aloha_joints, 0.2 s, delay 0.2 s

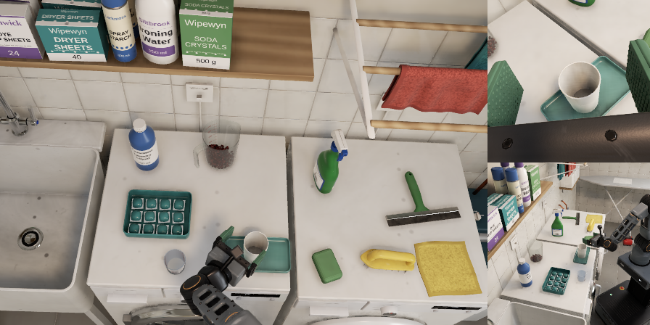R joints 7 5 136 88 -69 138, 388 -217 226, 14 -96 -26, -99 -14 0, 94. Torso joints 487. Camera 111 153 1424, 33 -39 -86, -69 -72 6
[0.123, 0.081, 2.366, 1.542, -1.201, 2.415, 1.00, 0.487]

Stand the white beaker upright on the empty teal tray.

[0.117, 0.017, 2.344, 1.579, -1.207, 2.323, 1.00, 0.487]
